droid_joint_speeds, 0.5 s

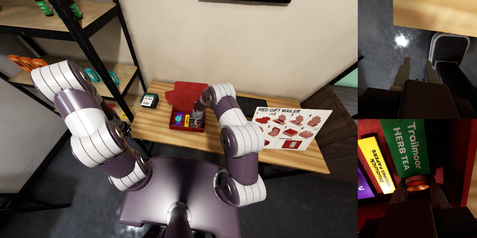R joints -18 46 30 80 0 24 18, 457 -57 30, 0 0 -100, 0 -100 0, 44. L joints 40 16 29 123 -1 11 -47, 268 364 128, 0 1 -100, -12 -99 -1, 30. Torso joints 748. Base. Camera 11 10 809, 53 6 -85, 12 -99 0

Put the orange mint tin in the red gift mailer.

[-0.01, -0.03, 0.03, 0.04, 0.00, -0.05, 0.01, 0.56, 0.00, 0.00, 0.00, 0.00, 0.00, 0.00, 0.00, 0.68, 0.000, 0.000, 0.000, 0.000]
